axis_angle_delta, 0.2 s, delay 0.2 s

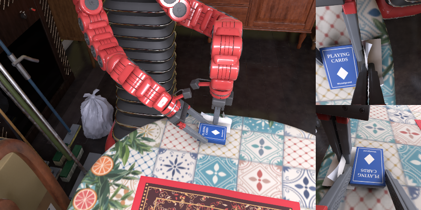R 457 364 16, 3 78 -63, 100 -4 0, 65. L 405 396 23, -5 1 -100, -100 5 5, 2. Camera 1046 355 717, -69 -18 -70, -20 98 -5

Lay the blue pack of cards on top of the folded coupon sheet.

right position: -0.3 0.0 -0.3; rotation: -0.68 0.31 0.67 0.3; gripper: 5.5
left position: 0.0 0.0 -0.1; rotation: 0.22 -0.69 0.69 0.3; gripper: 0.0
